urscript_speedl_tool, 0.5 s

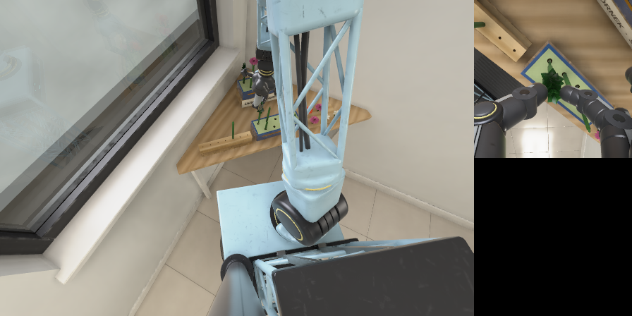R 113 676 599, 2 100 3, 51 -4 86, 14, tips 0 -18 175, 30 95 176, 0 19 177, -30 94 176. Camera 1667, 0 90 43, 100 0 0

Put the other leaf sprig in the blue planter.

speedl(in_tool([0.000, 0.000, 0.024, 0.00, 0.00, 0.00]), a=5)
rq_move(255)
set_thumb([0.000, 0.000, 0.000])
set_index([0.000, 0.000, 0.000])
set_middle([0.000, 0.000, 0.000])
set_ring([0.000, 0.000, 0.000])
